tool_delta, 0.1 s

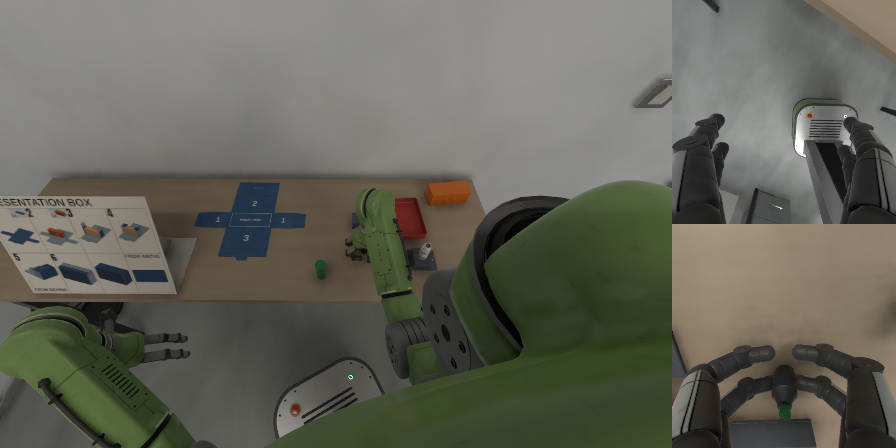R 92 735 383, -1 100 0, -100 -1 1, 15, tips 18 -16 130, 18 16 131, -18 18 131, -18 -18 131. L -421 660 72, 0 100 0, 90 0 45, 126, tips 18 74 147, 18 -74 147, -18 -74 147, -18 74 147. Base. Camera 749, 0 83 56, 100 0 0

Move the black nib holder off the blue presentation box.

R500498509501500500499t500500501i500500500m500493496r500507496 L500500500 B500500500
